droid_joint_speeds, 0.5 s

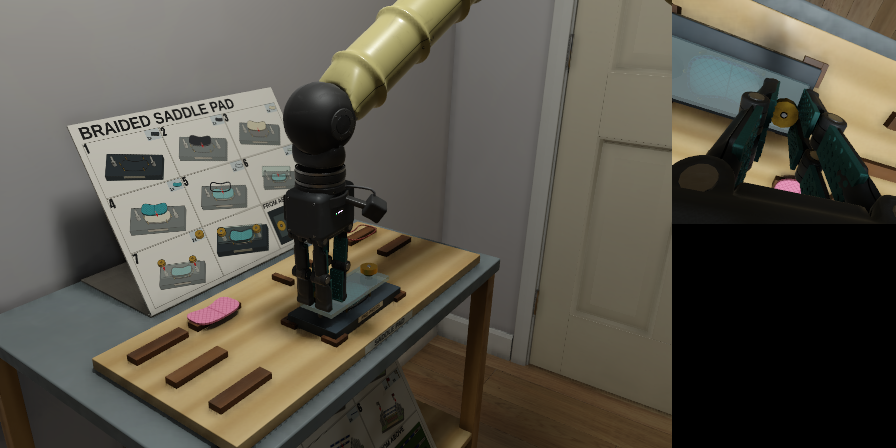R joints 117 52 42 126 88 60 -103, 579 -249 75, 0 -1 -100, 17 99 -1, 21. Torso joints 653. Camera 262 397 460, 39 -84 -37, -91 -41 0

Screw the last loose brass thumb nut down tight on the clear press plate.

[-0.01, 0.01, 0.02, 0.01, -0.02, 0.01, 1.92, 1.00, 0.000]
